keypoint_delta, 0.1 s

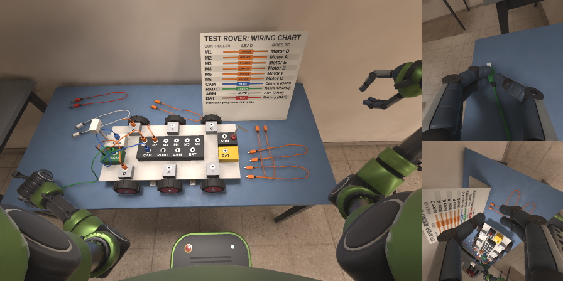R 489 480 442, -24 89 38, 42 45 -79, 24, tips 0 -22 145, 12 20 147, -12 20 146. L -736 822 225, -74 64 -20, 2 32 95, 4, tips 0 9 140, 12 -10 143, -12 -13 144. Base. Head -1 60. Camera 1647, 0 87 50, 100 0 0

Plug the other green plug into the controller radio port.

R500500500502502496498498504t500500500i500500500m500500500 L500504500502506518501494481t500513506i500491504m500494503 B500500500
